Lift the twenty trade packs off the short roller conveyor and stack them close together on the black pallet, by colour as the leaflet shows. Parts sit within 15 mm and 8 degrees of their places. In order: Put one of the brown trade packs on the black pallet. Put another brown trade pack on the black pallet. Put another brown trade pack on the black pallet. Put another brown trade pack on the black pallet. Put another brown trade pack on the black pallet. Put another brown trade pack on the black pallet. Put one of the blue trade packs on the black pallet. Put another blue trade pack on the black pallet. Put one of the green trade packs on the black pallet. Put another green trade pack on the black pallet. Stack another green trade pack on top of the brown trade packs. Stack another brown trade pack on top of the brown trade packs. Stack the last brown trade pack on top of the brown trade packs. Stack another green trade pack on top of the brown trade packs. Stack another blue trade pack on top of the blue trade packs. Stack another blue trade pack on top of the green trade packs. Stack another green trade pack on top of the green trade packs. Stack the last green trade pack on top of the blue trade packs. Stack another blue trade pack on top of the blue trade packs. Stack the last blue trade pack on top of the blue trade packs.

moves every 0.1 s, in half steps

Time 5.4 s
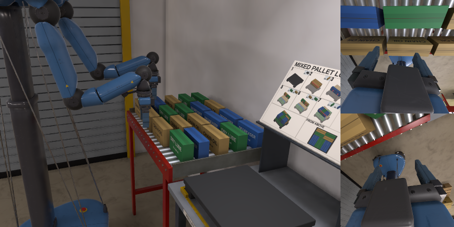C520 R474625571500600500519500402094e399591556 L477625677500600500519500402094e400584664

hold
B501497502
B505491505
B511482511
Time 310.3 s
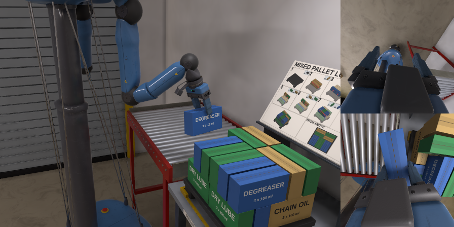C520 R540604550532594507561485422055e459591573 L344623763500600500592500538094e372582690

R473476418497530492500
R478480427497528494500
R485488438496522496500
R492496447496518496500
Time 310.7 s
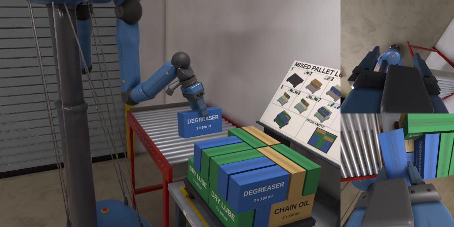C520 R535600534538593498543481412055e459591573 L344623763500600500592500538094e372582690

R501510454498514498500
R512524461498508498500
R522534468
R525540475
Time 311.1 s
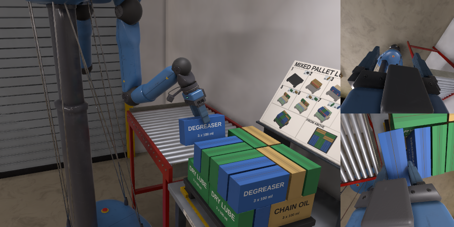C520 R538605525539592495536480409055e461591572 L344623763500600500592500538094e372582690

R525538479
R522534482
R518530486
R513528489500502500500
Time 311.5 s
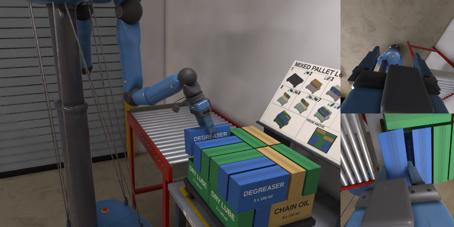C520 R543614521539592495536479409055e462591570 L344623763500600500592500538094e372582690

R509524493
R506520497
R502512498
R500508498
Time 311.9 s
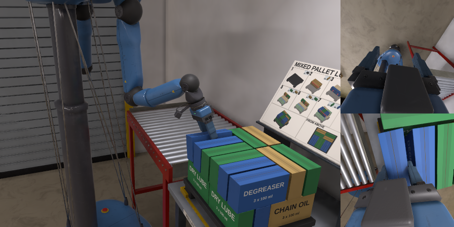C520 R545619520539592495536480409055e463591570 L344623763500600500592500538094e372582690

hold
hold
R500502500
hold
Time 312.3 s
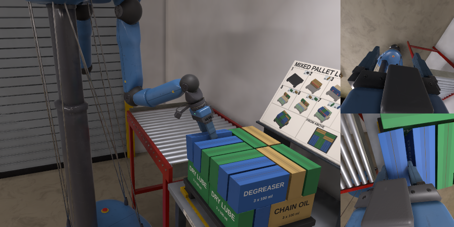C520 R544619520539592495536480409055e463591570 L344623763500600500592500538094e372582690

R500504500500500500514
R500504498498500500506
hold
hold
hold
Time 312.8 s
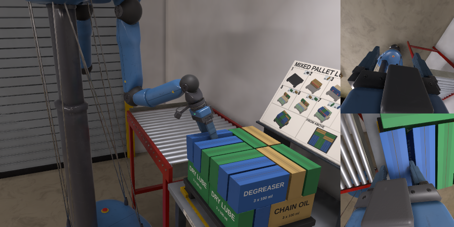C520 R544619520539592494536479409060e462591570 L344623763500600500592500538094e372582690

hold
hold
R500494502
R500486502
